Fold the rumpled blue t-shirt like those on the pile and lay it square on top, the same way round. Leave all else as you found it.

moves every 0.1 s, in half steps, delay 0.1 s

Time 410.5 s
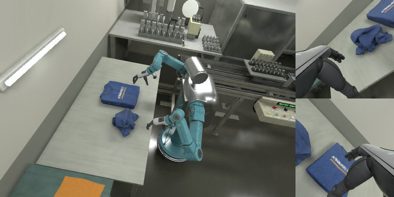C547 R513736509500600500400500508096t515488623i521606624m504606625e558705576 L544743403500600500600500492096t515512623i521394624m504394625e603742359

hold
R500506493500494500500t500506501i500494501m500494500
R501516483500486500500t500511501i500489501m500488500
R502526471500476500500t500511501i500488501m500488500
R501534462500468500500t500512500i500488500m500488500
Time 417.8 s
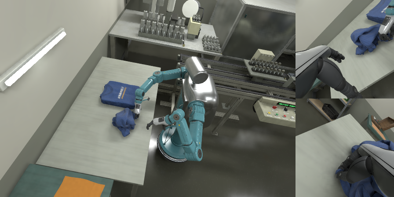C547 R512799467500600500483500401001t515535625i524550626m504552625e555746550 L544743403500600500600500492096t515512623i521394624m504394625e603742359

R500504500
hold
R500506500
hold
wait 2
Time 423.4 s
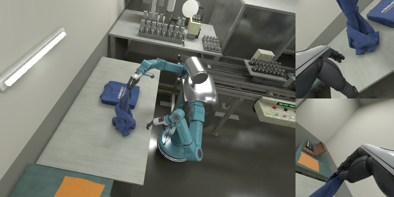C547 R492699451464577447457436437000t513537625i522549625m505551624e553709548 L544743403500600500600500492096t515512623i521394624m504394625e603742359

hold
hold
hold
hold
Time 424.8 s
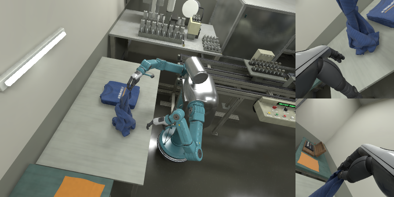C547 R492697451464577447457436437000t513537625i522549625m505551624e553708547 L544741403500600500600500492096t515512623i521394624m504394625e604740359

R503472501e508482490 L503472501e509466499
R501464502501500502500e512472488 L500464500e511458498
R500460500e513466487 L502460499e512452497
R502452499e514462485 L500454500e511444496
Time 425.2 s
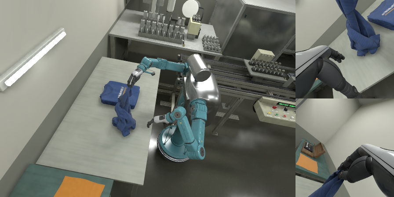C547 R493690451463577448457436436000t513537625i522549625m505551624e556702544 L545734403500600500600500492096t515512623i521394624m504394625e606731358

R500448500e515458482 L500448500e513436495
R500448500e516454484 L500448500501500502500e513436495
R500458500e513460487 L500458500e512450497
R500460500e513464490 L500462500e511452498
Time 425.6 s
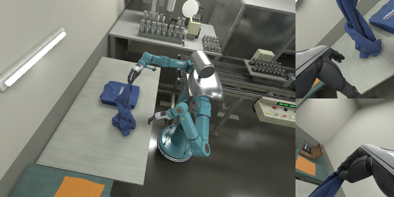C547 R493679451463577447457436436000t513537625i522549625m505551624e559693541 L545724402499600501600501492096t515512623i521394624m504394625e608718357

R500462500e513464490 L500462500e509452499
R500460500e513460490 L501460502e509450499
R500458500e513458490 L500458500e511446498
R500462500e511462491 L500462500e511452498
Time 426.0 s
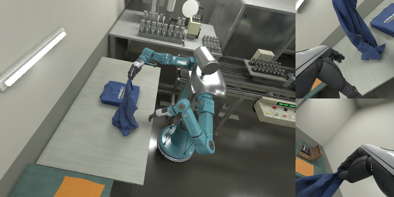C547 R493671451463577447457436436000t513537625i522549625m505551624e561685538 L545716403499600501600501492096t515512623i521394624m504394625e611707357

R500464500e511466491 L500466500e509456499
R498464501e511464491 L500464500e509454499
R500462500e511460491 L500460500e509450499
R500458500e513456490 L500458500e511444498
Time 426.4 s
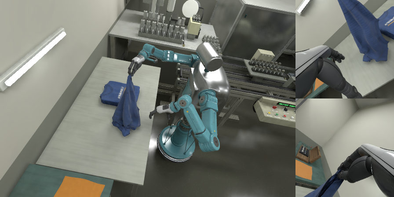C547 R493663451463577447457436436000t513537625i522549625m505551624e564677536 L545708403499600501600501492096t515512623i521394624m504394625e613697356

R500456500e513456490 L500458500e511442498
R500462500e509462492 L500464500e511448498
R500466500e508466493 L498468501e509454499
R498462501e511458491 L500460500e509446499
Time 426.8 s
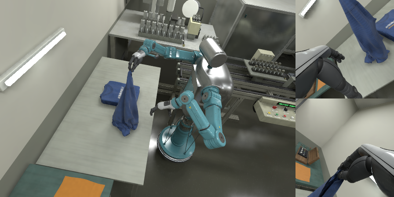C547 R493655451463577447457436436000t513537625i522549625m505551624e566668534 L545699403499600501600501492096t515512623i521394624m504394625e615685356

R500460500e509458492 L500460500e509446499
R500456500e511454491 L500458500e512438497
R500454500e510450489 L500456500500500500500e517424497
R498452501e510448489 L500452500e526404496
